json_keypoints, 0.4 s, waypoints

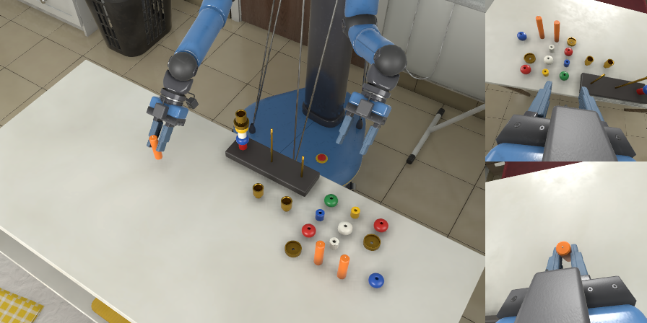R 738 30 80, 69 12 -71, 17 -98 0, 21. L 453 459 149, 70 9 -71, 13 -99 0, 54. Camera 1276 889 1217, -44 -44 -78, -67 74 -4
{"right": {"points": [654.5, 15.6, 165.5, 734.1, 50.2, 80.2, 741.2, 10.3, 80.3]}, "left": {"points": [369.0, 448.4, 233.5, 458.2, 422.6, 148.9, 448.6, 496.3, 148.9]}}

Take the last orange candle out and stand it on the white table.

{"right": {"points": [654.3, 15.4, 141.3, 734.4, 48.5, 56.3, 740.9, 12.1, 56.3]}, "left": {"points": [369.0, 449.3, 234.5, 458.0, 423.1, 149.8, 448.5, 496.8, 149.6]}}
